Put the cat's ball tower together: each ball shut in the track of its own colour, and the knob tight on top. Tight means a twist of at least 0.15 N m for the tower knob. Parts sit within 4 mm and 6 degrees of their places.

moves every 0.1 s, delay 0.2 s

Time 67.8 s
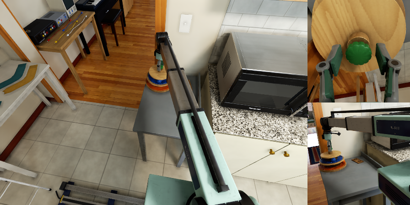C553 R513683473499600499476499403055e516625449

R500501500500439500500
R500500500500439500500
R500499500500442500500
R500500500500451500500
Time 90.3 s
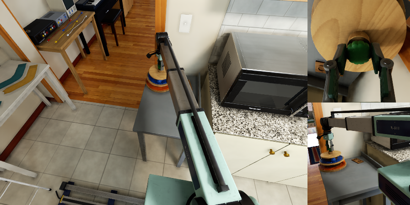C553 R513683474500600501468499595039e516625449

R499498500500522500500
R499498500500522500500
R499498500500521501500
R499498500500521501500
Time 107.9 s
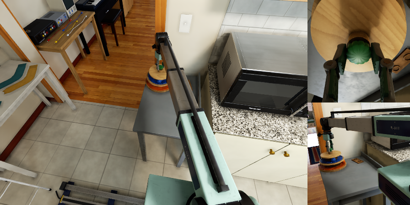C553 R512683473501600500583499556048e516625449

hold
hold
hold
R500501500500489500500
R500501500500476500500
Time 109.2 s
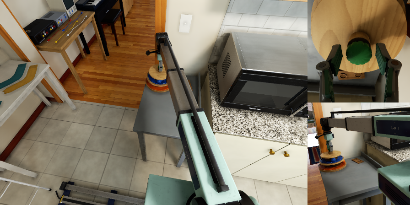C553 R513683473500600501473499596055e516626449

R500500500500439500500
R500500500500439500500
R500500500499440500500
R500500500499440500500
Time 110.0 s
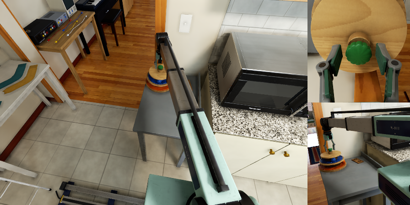C553 R512683473499600500401499489055e516626449

R500500500500439500500
R500500500500439500500
R500500500500440500500
R500500500500440500500
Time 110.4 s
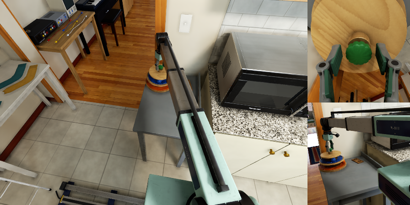C553 R512683473499600499435499424055e516626449

R500500500500440500500
R500500500500440500500
R500500500500440500500
R500500500500440500500
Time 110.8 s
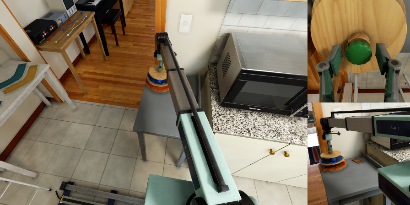C553 R513683473500600499503499400055e516626449

R500500500500439500500
R500500500500441500500
R500500500500451500500
R500500500500464500500
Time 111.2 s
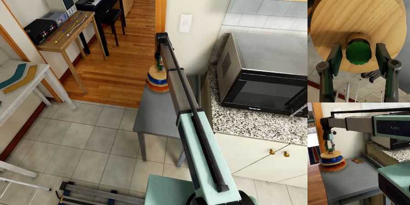C553 R513683473500600499570499429055e516626449

R500500500500479500500
hold
hold
hold
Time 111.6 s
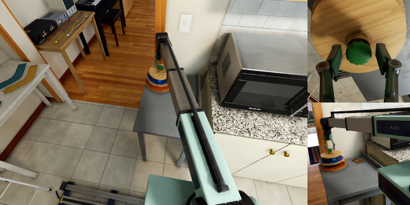C553 R513683473501600499590499456055e516626449

hold
R500500500500500500483
hold
hold
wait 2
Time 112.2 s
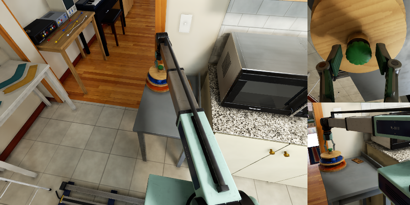C553 R513683473501600499590499456042e516626449

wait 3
R500500500500504500500
R499501500500509500500
R499501500500515500500
R500501500500519500500
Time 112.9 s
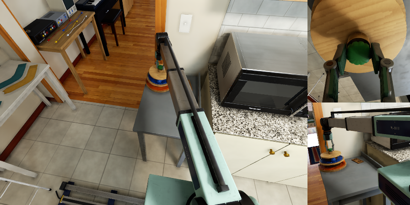C553 R513683473501600499589499454039e516626449

R500501500500521500500
R500501500500522500500
R500501500500522500500
R500501500500522500500
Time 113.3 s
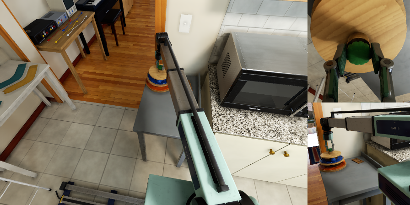C553 R513683474501600499573499432039e516626449

R500501500500522500500
R500501500500522500500
R500501500500522500500
R500501500500522500500
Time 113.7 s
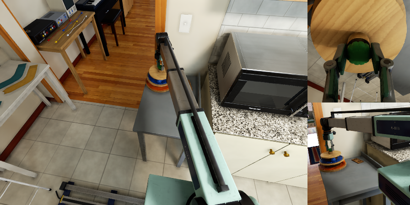C553 R513683473500600499555499416039e516626449

R500501500500522500500
R500501500500522500500
R500501500500522500500
R500502500500522500500
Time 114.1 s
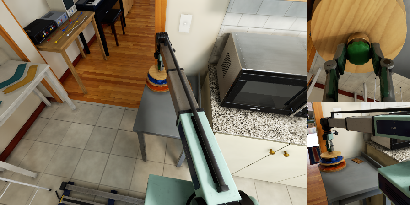C553 R513683473500600499530499405039e516626449

R500501500500522500500
R500501501500522500500
R500501501500522500500
R500501501500522500500
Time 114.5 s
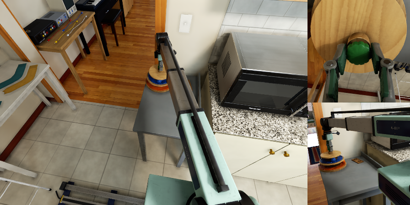C553 R513683474500600499503499400039e516626449

R500502501500522500500
R500502501500522500500
R500502501500522500500
R500502501500522500500
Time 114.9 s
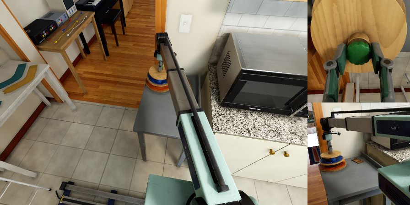C553 R513684474499600499472499404039e516626449

R500502501500522500500
R500502500500522500500
R500502500500522500500
R500502500500522500500
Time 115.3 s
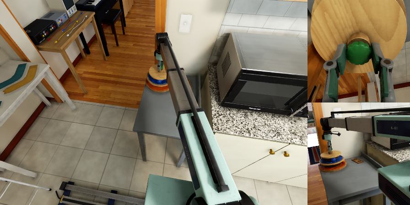C553 R513684474499600499450499413039e516626449

R500502500500522500500
R500502500500522500500
R500502500500522500500
R500502500500522500500
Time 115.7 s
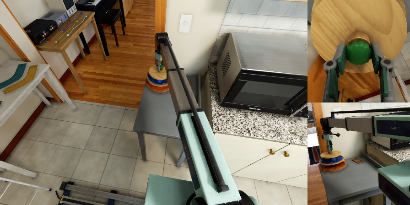C553 R512684474499600500426499433039e516626449

R500502500500522500500
R500502500500521500500
R500502500500521500500
R500502500500522500500
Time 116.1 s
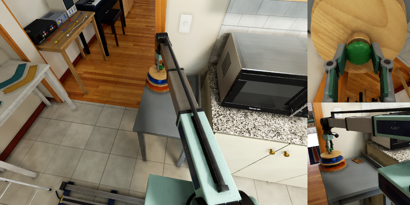C553 R512684474499600500412499452039e516626449

R500502500500522500500
R500502500500521500500
R500502500500518500500
R500502500500513500500
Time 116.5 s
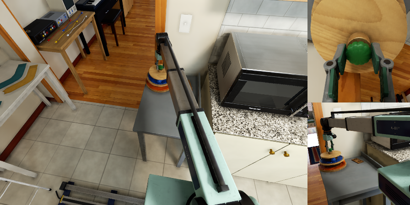C553 R512684474499600500403499478039e516626449

R500502500500508500500
hold
hold
hold
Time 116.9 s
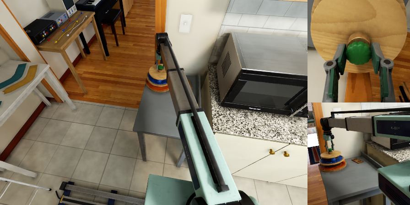C553 R512684474499600501400499493039e516626449

R500502500499506500500
R500502500499513500500
R500502500500518500500
R500501500500519500500
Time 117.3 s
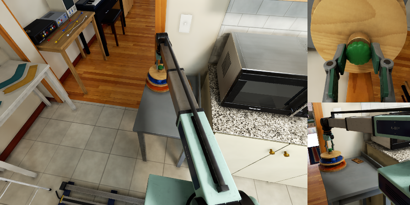C553 R512684474499600500400499498039e516626449

R500501500500520500500
R499501500500520500500
R499501500500520500500
R499501500500520500500
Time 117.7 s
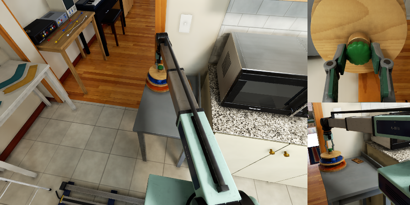C553 R512684474499600501402499522039e516626449

R500501500500520500500
R500501500500520500500
R500501500500520500500
R500501500500519500500
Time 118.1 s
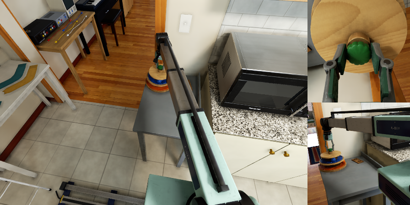C553 R512684474499600501411499546039e516626449

R500501501500519500500
R500501501500518500500
R500501501500513500500
hold
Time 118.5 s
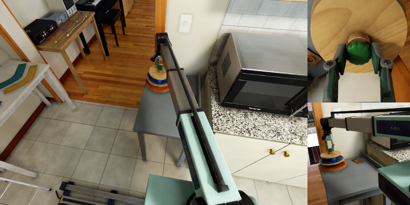C553 R512684474500600501425499566039e516626449

R500501501500502500500
hold
hold
R500501501500507500500
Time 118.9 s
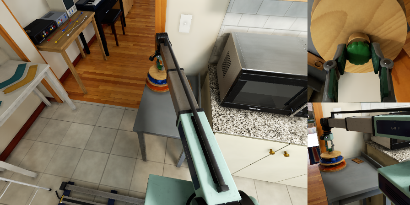C553 R512684474500600501431499572039e516626449

R500501501500514500500
R500501501500519500500
R500501501500520500500
R501501501500520500500
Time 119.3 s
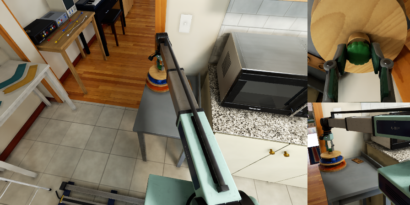C553 R512684474500600501441499581039e516626449

R501501501500520500500
R501501500500520500500
R500501500500520500500
R500501500500520500500
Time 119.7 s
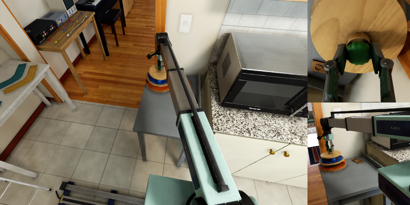C553 R513684474500600501465499594039e516626449

R500501500500520500500
R500501500500520500500
R501501500500520500500
R501501501500520500500
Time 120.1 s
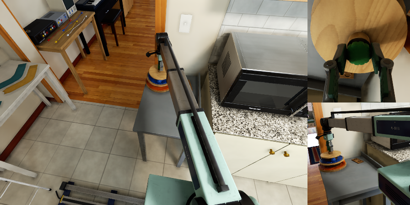C553 R513684474500600501486499599039e516626449

R501501501500519500500
R501501501500513500500
hold
hold
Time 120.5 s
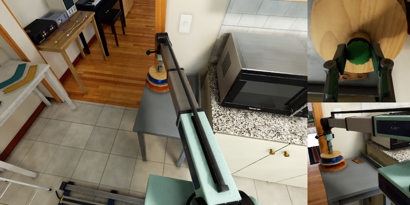C553 R513684474500600501509499600039e516626449

hold
R500502501501507500500
R500502501501514500500
R500502501500519500500
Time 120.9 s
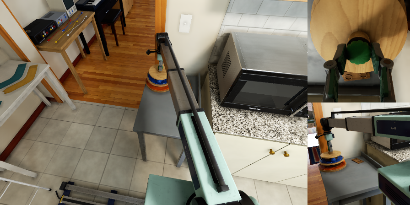C553 R513684474500600501512499599039e517626449

R499501501500520500500
R499501501500520500500
R498500501500520500500
R498500501500520500500
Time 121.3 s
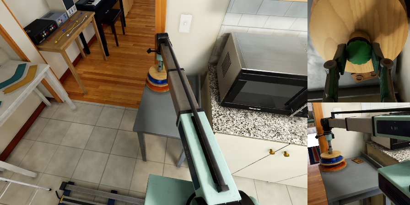C553 R513684474501600500535499594039e516626449

R498500501500520500500
R499500501501520500500
R500500501501520500500
R500500500500521500500
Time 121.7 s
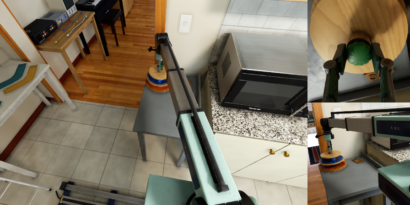C553 R513684474501600500557499582039e516626449

R500500500500521500500
R500500500500520500500
R500500500500519500500
R500500500500513500500
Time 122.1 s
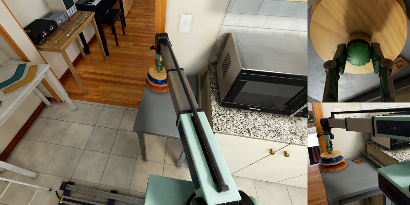C553 R513684474501600500576499565039e516626449

hold
hold
hold
R500500500500500500490
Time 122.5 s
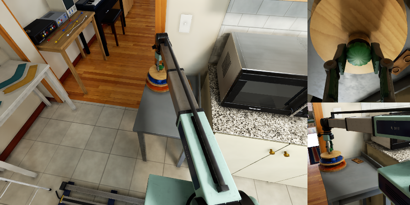C553 R513684474501600500583499556038e516626449

R500500500500500500490
R500500500500500500490
hold
hold
hold
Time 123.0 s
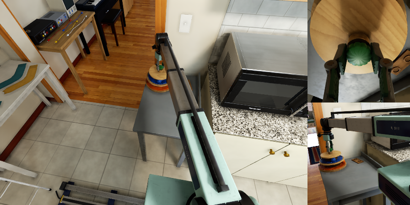C553 R513684474501600500583499556037e516626449

R500500500500504500500
R500500500500507500500
R500501500500507500500
hold
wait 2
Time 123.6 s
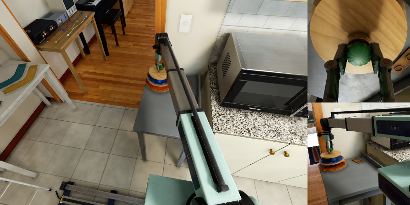C553 R513684474501600500586499551037e516626449

R500501500500505500500
R500501500500508500500
R500501500500508500500
hold
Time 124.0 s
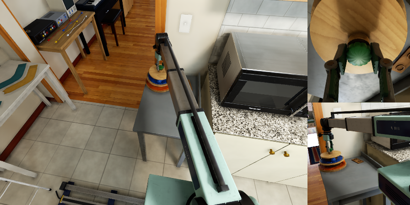C553 R513684474501600500589499546037e516626449

hold
hold
hold
hold
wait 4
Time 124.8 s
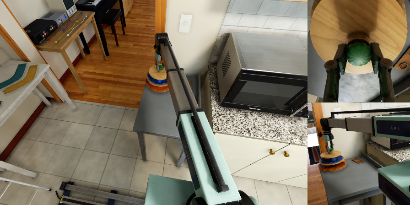C553 R513684474501600500590499544037e516626449

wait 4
R500501500500501500522
hold
hold
R500500500500500500500
hold
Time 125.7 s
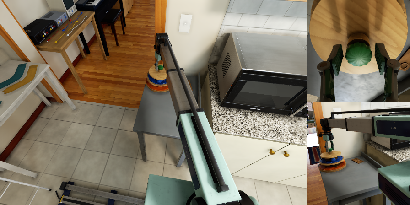C553 R513684474501600500590499544059e516627449

hold
R500493500500500500537
R500485500
R500474499
R500467497
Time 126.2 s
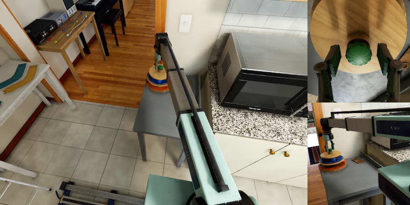C553 R513682474501600500590499544061e516625449

R503461490500498500500
R506460483500496500500
R510463476500494500500
R513468472500492500500
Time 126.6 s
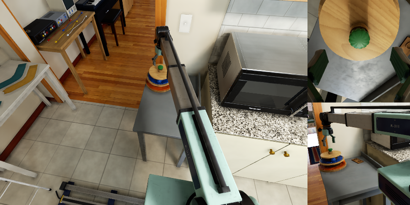C553 R513669471501600500589499546096e517613446

R515473467500491500500
R516476464500490500500
R516479462499490500500
R516482462499490500500
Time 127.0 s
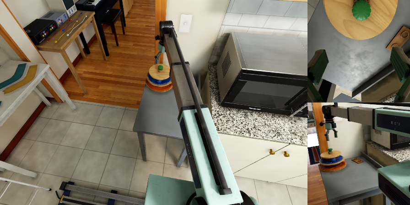C553 R518659459501600501584499555096e521604434

R516485463500490500500
R516487464500490500500
R515491467500490500500
R513494472499492500500
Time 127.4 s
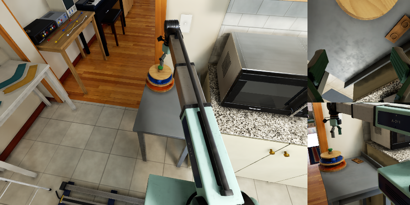C553 R524653446501600501576499565096e527599421

R510497479499494500500
R507498486500496499500
R504499492
R502500497500499500500
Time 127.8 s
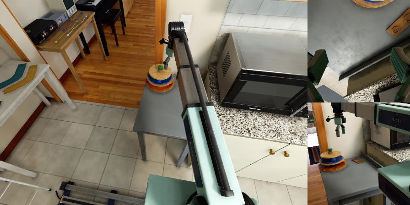C553 R528651437501600501570499572096e530598413

hold
R500500500
hold
hold
